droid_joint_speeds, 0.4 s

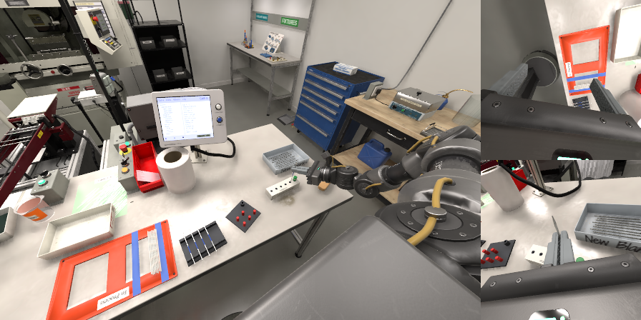R joints 60 81 -127 90 44 13 -99, 476 -546 133, 86 37 -35, 40 -92 0, 2. L joints 140 55 -135 123 -74 22 -150, 420 402 348, 1 -1 -100, 87 -50 1, 110. Torso joints 921. Base. Camera 121 -43 722, 62 -37 -69, -51 -86 0

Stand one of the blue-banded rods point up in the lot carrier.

[-0.07, -0.06, 0.00, -0.08, 0.08, -0.01, 0.03, 1.00, 0.00, 0.00, 0.00, 0.01, 0.00, 0.00, 0.00, 0.00, 0.000, 0.000, 0.000, 0.000]
